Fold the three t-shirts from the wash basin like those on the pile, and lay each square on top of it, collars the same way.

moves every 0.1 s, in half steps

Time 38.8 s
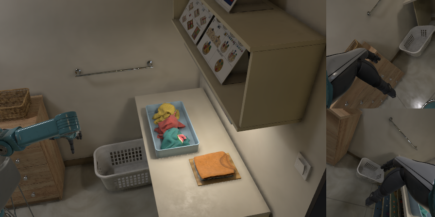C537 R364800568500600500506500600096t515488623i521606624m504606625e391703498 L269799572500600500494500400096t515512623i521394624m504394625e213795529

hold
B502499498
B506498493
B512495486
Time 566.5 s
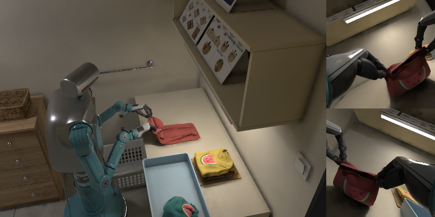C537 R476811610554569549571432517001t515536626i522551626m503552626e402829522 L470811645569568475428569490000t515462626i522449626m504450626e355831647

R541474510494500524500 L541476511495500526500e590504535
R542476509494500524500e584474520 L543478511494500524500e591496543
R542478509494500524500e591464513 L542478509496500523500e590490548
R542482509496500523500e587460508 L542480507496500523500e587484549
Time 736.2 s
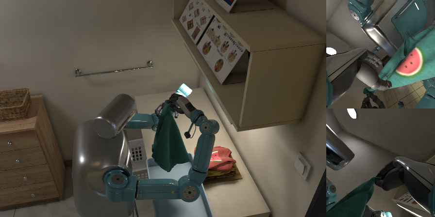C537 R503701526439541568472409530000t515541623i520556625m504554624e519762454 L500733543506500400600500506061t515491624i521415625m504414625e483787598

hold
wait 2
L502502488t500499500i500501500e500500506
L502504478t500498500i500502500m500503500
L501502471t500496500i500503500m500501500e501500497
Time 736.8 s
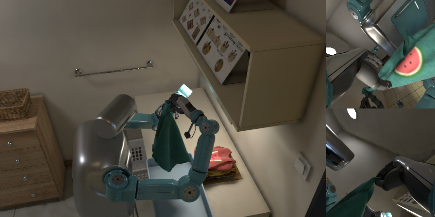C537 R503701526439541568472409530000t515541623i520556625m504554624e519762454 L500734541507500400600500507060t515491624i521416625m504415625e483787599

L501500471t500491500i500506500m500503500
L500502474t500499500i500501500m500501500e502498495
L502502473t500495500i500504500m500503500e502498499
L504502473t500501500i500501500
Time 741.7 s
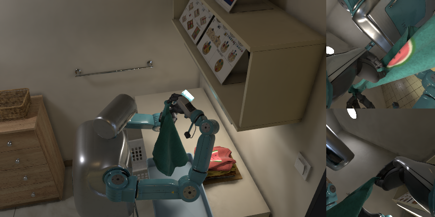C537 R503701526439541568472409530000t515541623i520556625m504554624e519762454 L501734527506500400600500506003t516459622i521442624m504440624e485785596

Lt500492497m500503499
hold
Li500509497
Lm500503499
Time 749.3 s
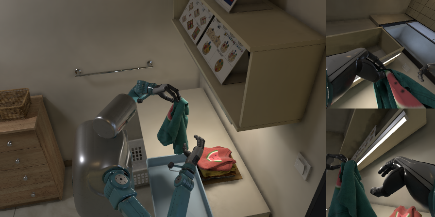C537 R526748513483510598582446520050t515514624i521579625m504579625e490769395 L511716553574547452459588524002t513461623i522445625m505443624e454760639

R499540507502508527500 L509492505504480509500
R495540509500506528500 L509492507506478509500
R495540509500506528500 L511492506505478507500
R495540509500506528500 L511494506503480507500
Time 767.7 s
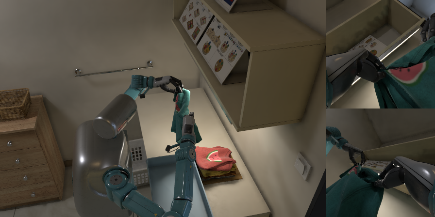C537 R525719521522539589510408538000t513538626i518549625m505549625e502753405 L515713569579560488440580509001t513461623i522445625m505443624e456746637

R503468481494528502500 L499502509
R499476487494528502500 L499502507
R499486492494528502500 L500502506
R499490496495528504500 L500500506
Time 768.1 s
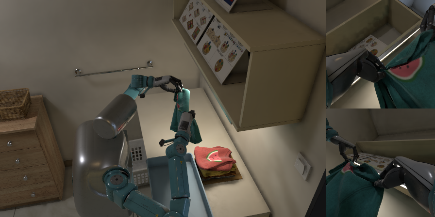C537 R526715518539544581520410539000t513538626i518549625m505549625e504755408 L514713571579560488440580509001t513461623i522445625m505443624e454747638

R499494496495528504500 L500500504499500498500
R499496496493528505500 L500500504
R499494496493528505500
R499494496493528505500 L500500504
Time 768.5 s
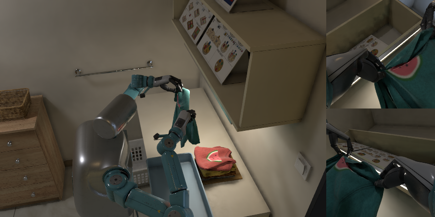C537 R526714517552548570531412537000t513538626i518549625m505549626e507751412 L514713572579560488441580509002t513461623i522445625m505443624e453748638

R497494497495526504500 L500500504
R499494496495528504500 L498500505
R499496496493528505500
R499496496493528503500 L500500504499500498500
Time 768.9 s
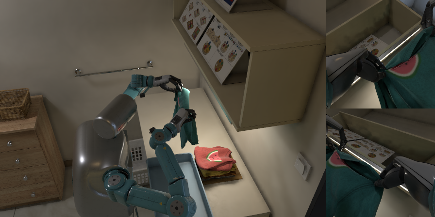C537 R526713516563552557540415534000t513538626i518549625m505549626e510744418 L514713573579560488441580509002t513461623i522445625m505443624e452748639

R499496496493528503500 L500500504
R499496498493528505500
R499496498495522504500 L499500503
hold
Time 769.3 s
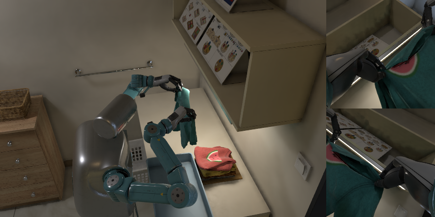C537 R526712515570556544548417529000t513538626i518549625m505549626e511735426 L514713573580559488442581509002t513461623i522445625m505443624e452749639

hold
hold
hold
hold
B499501500
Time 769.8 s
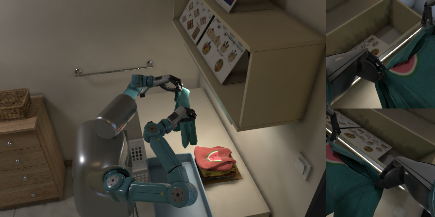C537 R526713515570556544548417529000t513538626i518549625m505549626e511735426 L514713573580559488442581509002t513461623i522445625m505443624e451749639

B497507500
B494516500
B490527500
B486536500
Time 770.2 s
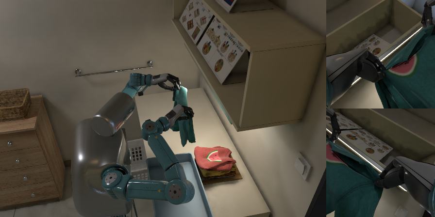C537 R523713521570556544548417529000t513538626i518549625m505549626e508735432 L511713579580559488442581509002t513461623i522445625m505443624e448749645

B482543500
B480549500
B478554501
B476558501
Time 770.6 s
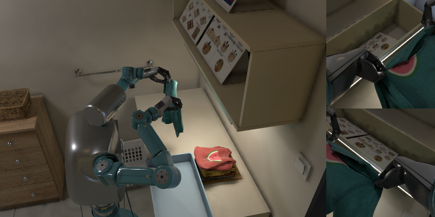C537 R510713540570556544548417529000t513538626i518549625m505549626e495735451 L498713598580559488442581509002t513461623i522445625m505443624e435749664

B475561500
B475562500
B476561500
B477559500
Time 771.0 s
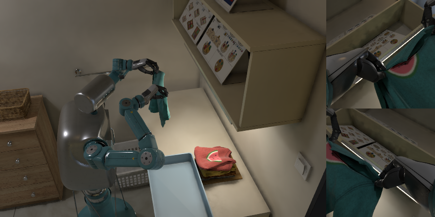C537 R494712565570556544548417530000t513538626i518549625m505549626e479735476 L481713623580559488442581509002t513461623i522445625m505443624e419749689

B478555500
B480549500
B482543500
B485536501
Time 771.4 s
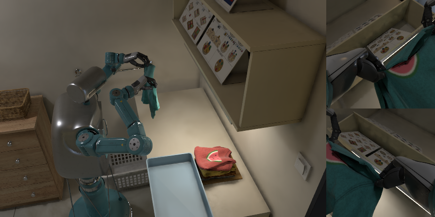C537 R481712583570556544548417530000t513538626i518549625m505549626e466735496 L469713641580559488442581509002t513461623i522445625m505443624e405749709

B489527501
B493518500
B497509500
hold
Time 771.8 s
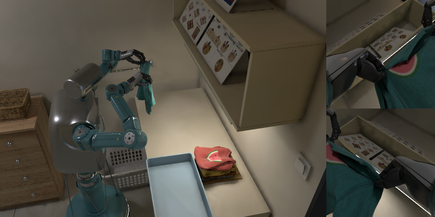C537 R475712593570556544548417530000t513538626i518549625m505549626e460735504 L463713651580559488442581508002t513461623i522445625m505443624e400749717

hold
R501500497
hold
hold
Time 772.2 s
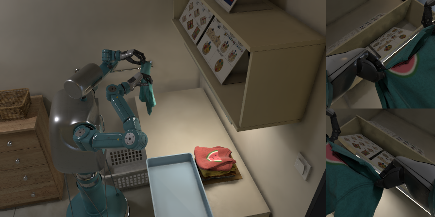C537 R475713593570556544548417530000t513538626i518549625m505549626e461735504 L463713650580559488442581509002t513461623i522445625m505443624e400749717

hold
hold
R500500500
hold
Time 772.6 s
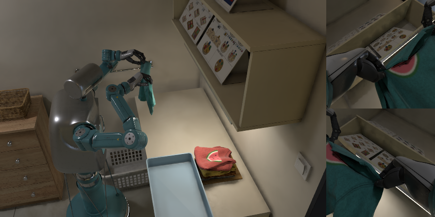C537 R475713593570556544548417530000t513538626i518549625m505549626e461735504 L463713651580559488442581508002t513461623i522445625m505443624e400749717

L500500500
hold
hold
hold
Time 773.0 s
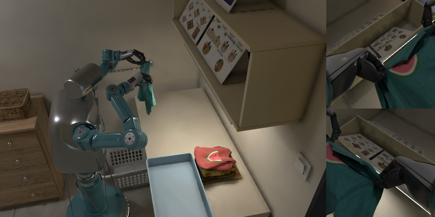C537 R475713593570556544548417530000t513538626i518549625m505549626e461735504 L463713651580559488442581508002t513461623i522445625m505443624e400749717

hold
hold
hold
hold
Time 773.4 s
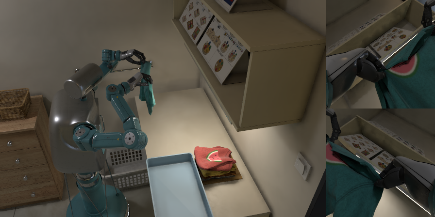C537 R475713593570556544548417530000t513538626i518549625m505549626e461735504 L463713651580559488442581508002t513461623i522445625m505443624e400749717

hold
hold
hold
hold
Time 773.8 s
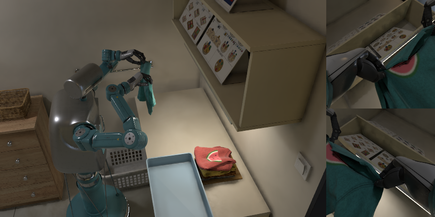C537 R475713593570556544548417530000t513538626i518549625m505549626e461735504 L463713651580559488442581508002t513461623i522445625m505443624e400749717

hold
hold
hold
hold
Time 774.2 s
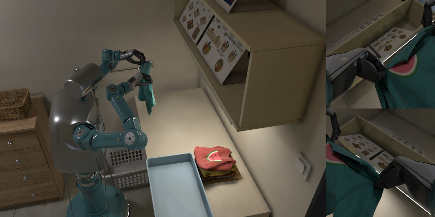C537 R475713593570556544548417530000t513538626i518549625m505549626e461735504 L463713651580559488442581508002t513461623i522445625m505443624e400749717

hold
hold
hold
hold
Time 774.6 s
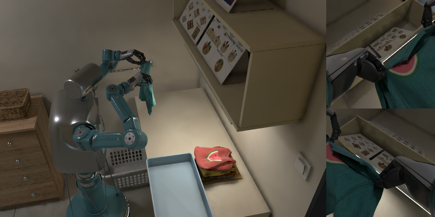C537 R475713593570556544548417530000t513538626i518549625m505549626e461735504 L463713651580559488442581508002t513461623i522445625m505443624e400749717

hold
hold
hold
hold
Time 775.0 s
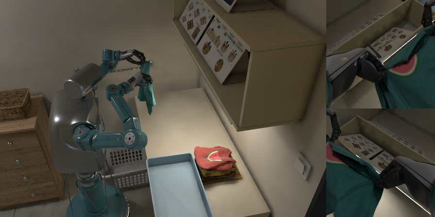C537 R475713593570556544548417530000t513538626i518549625m505549626e461735504 L463713651580559488442581508002t513461623i522445625m505443624e400749717

hold
hold
R526508505 L526508505499500498500
R552518511501500497500 L551518510
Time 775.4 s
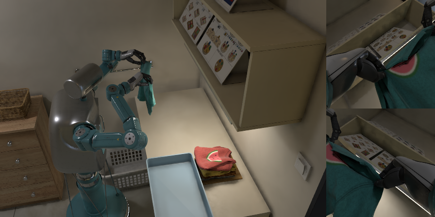C537 R477713593570556544547417530000t513538626i518549625m505549626e461736504 L464713651580558488442581508002t513461623i522445625m505443624e400749717

R566524514 L566524514499500496500
R565526512 L566524514500500496500
R563526511501500497500 L562522514500500496500
R565524512503500497500e505534496 L560522515500500496500
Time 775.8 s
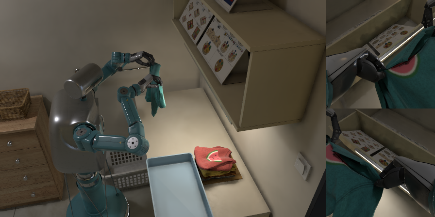C537 R490718596571555544546416529000t513538626i518549625m505549626e463744503 L478718654581557488444582508002t513461623i522445625m505443624e403756716

R568524514 L562524514500500496500
R567522512501500497500 L564524513499500496500
R563522511501500497500 L564522513499498496500e515522490
R562522509 L562522514500498494500
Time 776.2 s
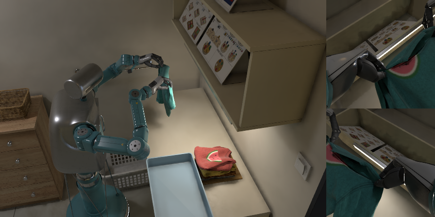C537 R502722599572554545545416529000t513538626i518549625m505549626e464750504 L490723656583555488446584508002t513461623i522445625m505443624e406761714

R560520510503500497500 L559518513500500494500
R560520510504500494500 L557520514500500494500
R558518511504500494500e504520511 L557518514500500494500
R556520512502500495500 L555516512500500494500
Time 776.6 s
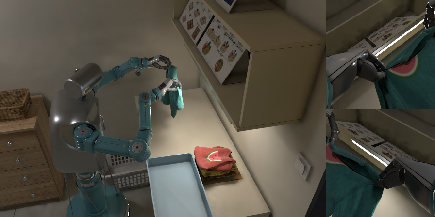C537 R516727601573551546543414527000t513538626i518549625m505549626e465755506 L504727659585551488450586508002t513461623i522445625m505443624e410766711

R556518512502500495500 L555516512500500494500
R556518512504500494500 L555516512498500494500i498509496
R556516512504500494500 L555516512498498494500
R556516512504500494500 L555516512500498494500
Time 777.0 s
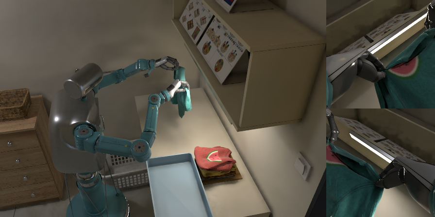C537 R528730604575547547540412525000t513538626i518549625m505549626e466759510 L516731661587548487453588507002t513460623i521445625m505443624e414769707

R558516509504500494500e505514522 L556514512500500494500e521508483
R559518508504500494500 L557514514500500494500
R560514510504500494500 L559512513500500494500
R563510511504500494500 L560510515499500492500
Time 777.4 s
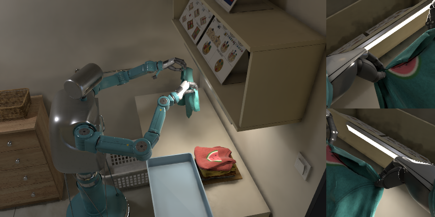C537 R538733606576544548537410523000t513538626i518549625m505549626e467762515 L526733664589545487456590507002t512460623i521445625m505443624e420771702

R565508512 L562508514
R565508512502502495500 L564508513498500494500
R565504512504502494500 L564506513500500494500
R568506514504500494500 L564508513500498494500
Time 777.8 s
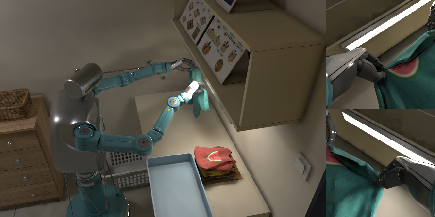C537 R553735609578540548534408521000t513538626i518549625m505549626e468764525 L541735667591540487460592506002t512460623i521445625m505443625e426769696

R568506514504500494500 L562508514500498494500
R564506513504500494500 L560508515498500494500
R555506512504500494500 L553506513498500494500
R549500508502502495500 L548504511t504486495
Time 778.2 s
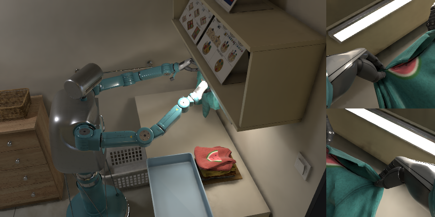C537 R567736612579535550530406519000t513538626i518549625m505549626e468763540 L554737669592536486464593505002t512460623i521445625m505443625e433763687

R542502507 L542504509500498496500
R525508507 L525500509
R507510506500500500500
hold
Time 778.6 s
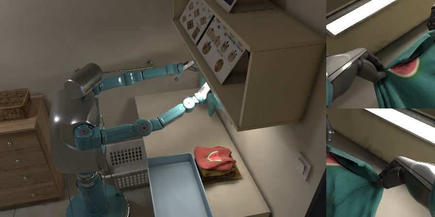C537 R572737614580534550529406518000t513538626i518549625m505549626e465758552 L560738671593534487466594505001t512460623i521445625m505443625e437757681

hold
L500500500
hold
R500500500
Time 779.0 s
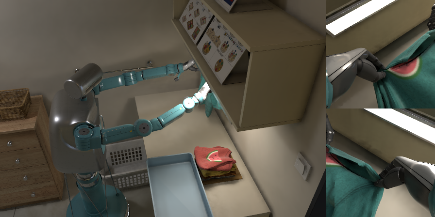C537 R572737613580534550529406518000t513538626i518549625m505549626e465758552 L560738671593535487466594505001t512460623i521445625m505443625e437758681

hold
hold
hold
hold
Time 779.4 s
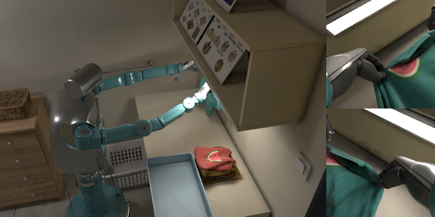C537 R572737613580534550529406518000t513538626i518549625m505549626e465758552 L560738671593535487466594505001t512460623i521445625m505443625e437758681

hold
hold
hold
hold
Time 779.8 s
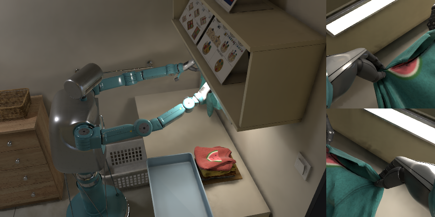C537 R572737613580534550529406518000t513538626i518549625m505549626e465758552 L560738671593535487466594505001t512460623i521445625m505443625e437758681

hold
hold
hold
hold
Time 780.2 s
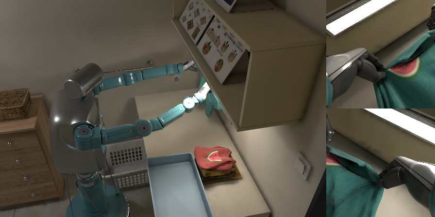C537 R572737613580534550529406518000t513538626i518549625m505549626e465758552 L560738671593535487466594505001t512460623i521445625m505443625e437758681

hold
hold
hold
hold
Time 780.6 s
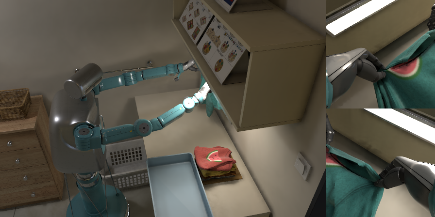C537 R572737613580534550529406518000t513538626i518549625m505549626e465758552 L560738671593535487466594505001t512460623i521445625m505443625e437758681

hold
hold
hold
hold
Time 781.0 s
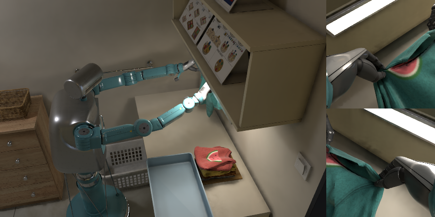C537 R572737613580534550529406518000t513538626i518549625m505549626e465758552 L560738671593535487466594505001t512460623i521445625m505443625e437758681

hold
hold
hold
hold
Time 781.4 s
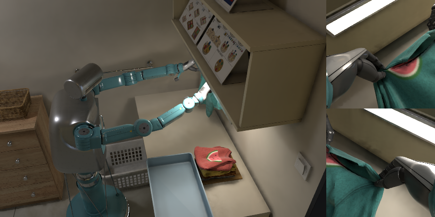C537 R572737613580534550529406518000t513538626i518549625m505549626e465758552 L560738671593535487466594505001t512460623i521445625m505443625e437758681

hold
hold
hold
hold
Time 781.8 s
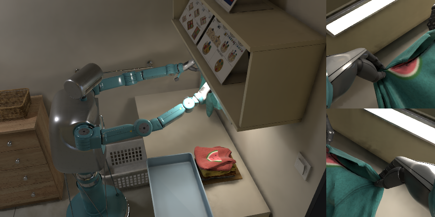C537 R572737613580534550529406518000t513538626i518549625m505549626e465758552 L560738671593535487466594505001t512460623i521445625m505443625e437758681

hold
R497514497501500502500 L496516501
R491530495499500503500 L492532501499502503500
R486540493498500505500 L489540500500502504500
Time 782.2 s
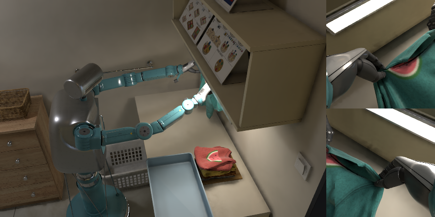C537 R571740613580535549530406518000t513538626i518549625m505549626e466762550 L559741671593535487465594505001t512460623i521445625m505443625e436760682

R481538495498500505500 L484538498500500506500
R472538494498500505500 L474536495
R465536493497498503500 L465534495501500504500
R459534490497498503500 L458534493501500504500
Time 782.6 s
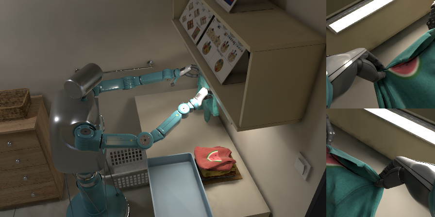C537 R565749612578539549533408520000t513538626i518549625m505549626e467771539 L553750670591539487461592505001t512460623i521445625m505443625e432770687

R456532487497500503500e499526438 L456532492500500504500
R456532487497500503500 L456532492500500506500
R456534487498500505500 L455532490
R456536487498500505500 L455534490500500504500
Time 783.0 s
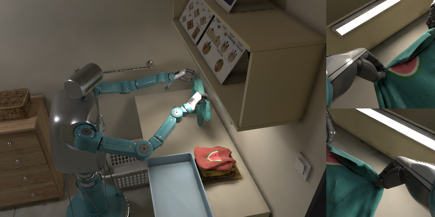C537 R555756609577542548536409522000t513538626i518549625m505549626e466776528 L543757668590542487458591506001t512460623i521445625m505443625e425782691

R456536487495500504500 L456536492500500504500
R457536489495500504500 L456534492502500506500
R457534489497500503500 L456532492e463528521
R458534491498500505500 L455534490500500504500
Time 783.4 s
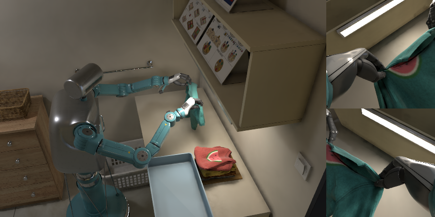C537 R546764607576545547539411524000t513538626i518549625m505549626e463782520 L534764666589545488456589506001t512460623i521445625m505443625e418790694

R459534490 L457536489500502506500
R461536490497500503500 L459538490
R461538490497500503500 L460538492500500504500
R461538490497500503500 L463540493500500504500
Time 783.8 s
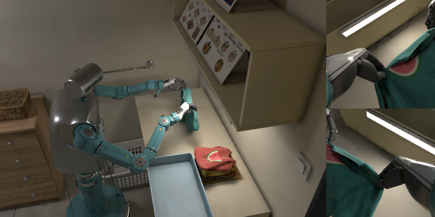C537 R537772605574548546541412525000t513538626i518549625m505549626e460788515 L525772664587548487452588506001t512460623i521445625m505443625e411797696

R459540490 L463540493501500504500
R461540490497500503500 L462540492501500504500
R464540491 L459540490500500504500
R463540493498500505500 L459540490500500504500
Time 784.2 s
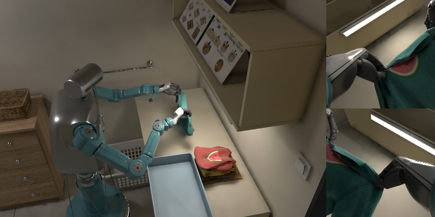C537 R530779604573550546542413526000t513538626i518549625m505549626e455794510 L518779662586550487450587507001t512460623i521445625m505443625e403803697

R462540492e481518480 L460542492500500504500
R460540492497500503500 L460540492501500504500
R459540490497500503500 L460538492501500504500
R459542490 L460538492501500504500
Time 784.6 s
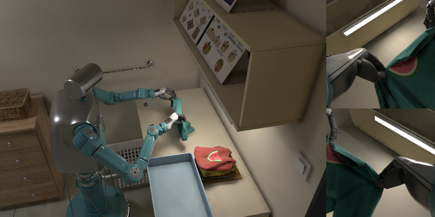C537 R522787602572553545545415528000t513538626i518549625m505549626e451798506 L510788661584552488448585507001t512460623i521445625m505443625e394809696

R460542492497500503500 L460540492500500504500
R460542492 L460542492500500504500
R460540492497500503500 L460542492501500504500
R461538490497500503500 L459542490501500504500
